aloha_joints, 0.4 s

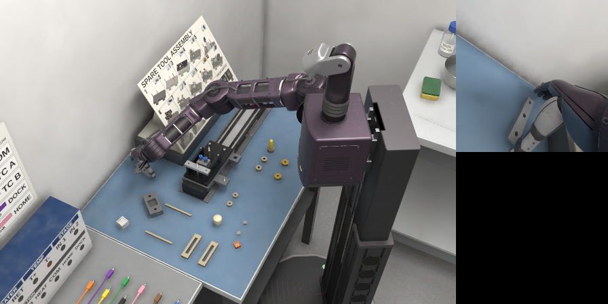R joints 70 26 -101 55 43 -67 96, 618 -247 880, -6 -7 -100, 68 -73 1, 81, tips 12 -16 101, 18 95 101, 3 95 103, -10 95 99, -24 94 82. Torso joints 772. Base. Camera 339 1018 2391, -1 -66 -75, -100 3 -2
[1.214, 0.451, -1.760, 0.966, 0.756, -1.171, 1.675, 1.00, 0.012, -0.016, 0.101, 0.018, 0.095, 0.101, 0.003, 0.095, 0.103, -0.010, 0.095, 0.099, -0.024, 0.094, 0.082, 0.772, 0.000, 0.000, 0.000]

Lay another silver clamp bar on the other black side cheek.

[1.182, 0.431, -1.757, 0.908, 0.745, -1.125, 1.662, 1.00, 0.012, -0.016, 0.101, 0.018, 0.095, 0.101, 0.003, 0.096, 0.103, -0.010, 0.095, 0.099, -0.024, 0.094, 0.082, 0.772, 0.000, 0.000, 0.000]
